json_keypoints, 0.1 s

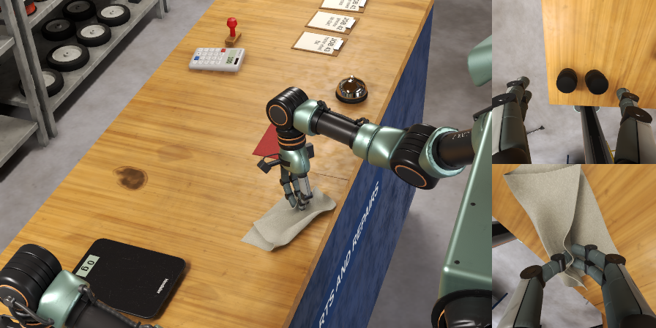R 525 -464 951, -12 12 -99, 74 -66 -17, 0, tips 0 -10 146, 12 4 144, -12 4 144. L 657 237 1150, 0 0 -100, 0 -100 0, 126, tips 0 75 145, 12 -74 147, -12 -74 147. Camera 65 800 2182, 32 -70 -64, -93 -37 -6
{"right": {"points": [539.5, -478.1, 1069.2, 517.3, -457.6, 952.7, 532.0, -470.7, 949.3], "thumb": [0.0, -10.2, 145.9], "index": [11.5, 4.2, 143.5], "middle": [-11.5, 3.7, 143.6]}, "left": {"points": [656.8, 236.7, 1269.8, 656.5, 163.8, 1149.7, 656.5, 309.9, 1149.9], "thumb": [0.0, 75.2, 145.4], "index": [11.5, -74.1, 146.5], "middle": [-11.5, -74.1, 146.5]}}

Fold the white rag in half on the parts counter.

{"right": {"points": [544.8, -472.2, 1072.0, 521.3, -456.7, 954.9, 536.8, -468.9, 951.9], "thumb": [0.0, -9.1, 145.7], "index": [11.5, 2.8, 142.9], "middle": [-11.5, 2.1, 143.2]}, "left": {"points": [656.5, 236.7, 1269.9, 656.4, 163.8, 1149.8, 656.4, 309.9, 1149.9]}}
